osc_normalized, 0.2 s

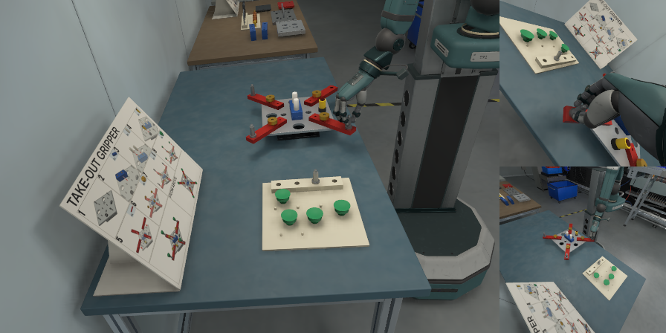R 248 -398 99, 3 -3 -100, 37 -93 4, 7, tips 15 34 124, 24 56 125, 7 56 125. Base. Camera 1185 -547 642, -79 -14 -59, -9 99 -11

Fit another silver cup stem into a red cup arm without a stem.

[0.000, 0.000, 0.006, 0.000, 0.000, 0.000, 0.72, 0.000, -0.026, 0.000, 0.002, 0.027, -0.001, 0.001, 0.027, 0.000, 0.000, 0.000, 0.000]
